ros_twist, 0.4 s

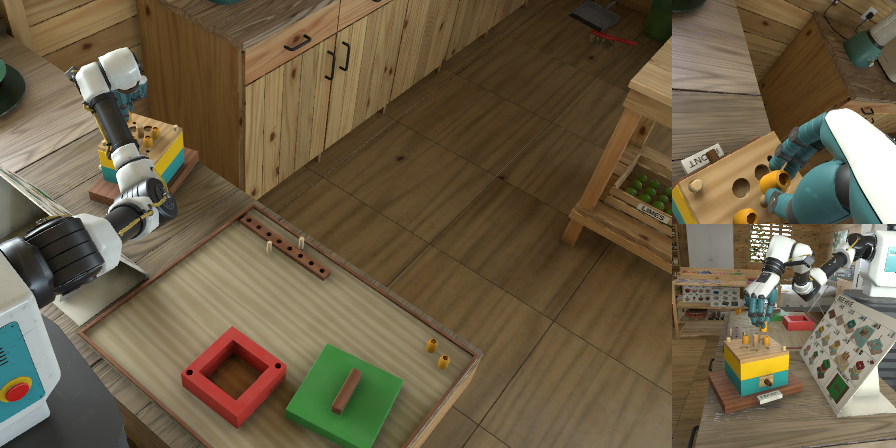R 527 -579 226, 0 0 -100, 85 -53 0, 15, tips 15 32 124, 24 62 125, 6 62 125, -10 42 56, -22 42 51. Base. Camera -724 37 1288, 46 -52 -72, -68 -73 10

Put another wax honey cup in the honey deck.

twist: {linear: {x: 0.004, y: 0.005, z: -0.013}, angular: {x: 0.00, y: 0.01, z: 0.00}}
gripper: {position: 0.000}
thumb: {thumb_x: 0.000, thumb_y: 0.000, thumb_z: 0.000}
index: {index_x: 0.000, index_y: 0.000, index_z: 0.000}
middle: {middle_x: 0.000, middle_y: 0.000, middle_z: 0.000}
ring: {ring_x: 0.000, ring_y: 0.000, ring_z: 0.000}
little: {little_x: 0.000, little_y: 0.000, little_z: 0.000}
cmd_vel: {linear: {x: 0.000, y: 0.000}, angular: {z: 0.000}}
